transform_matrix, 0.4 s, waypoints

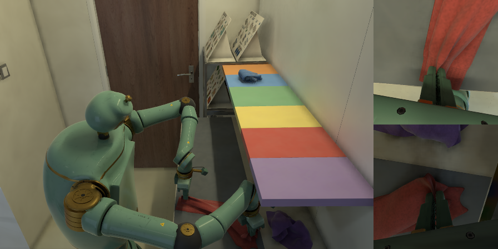R 619 -96 891, 14 6 -99, 38 -93 0, 4. L 362 97 889, 0 1 -100, -13 -99 -1, 3. Base. Camera 420 -819 1767, -4 87 -49, 100 3 -3
right matrix: 0.916 0.378 0.136 0.619 0.374 -0.926 0.058 -0.096 0.148 -0.003 -0.989 0.891; gripper: 0.004
left matrix: 0.991 -0.134 -0.002 0.362 -0.134 -0.991 0.006 0.097 -0.003 -0.005 -1.000 0.889; gripper: 0.003
base: 0.000 0.000 0.000

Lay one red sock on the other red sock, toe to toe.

right matrix: 0.926 0.378 0.006 0.607 0.378 -0.926 0.001 -0.110 0.006 0.002 -1.000 0.875; gripper: 0.003
left matrix: 0.991 -0.134 -0.002 0.351 -0.134 -0.991 0.003 0.085 -0.002 -0.003 -1.000 0.874
